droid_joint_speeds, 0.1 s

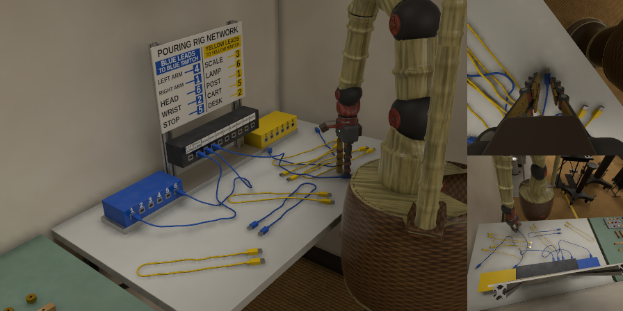R joints 53 12 41 112 0 14 94, 271 -314 33, 0 0 -100, -54 84 0, 24. Torso joints 252. Base. Camera -66 1212 864, 40 -80 -44, -90 -42 -6

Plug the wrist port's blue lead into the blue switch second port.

[0.00, 0.01, -0.01, -0.02, 0.00, 0.01, 0.00, 0.82, 0.000, 0.000, 0.000, 0.00]
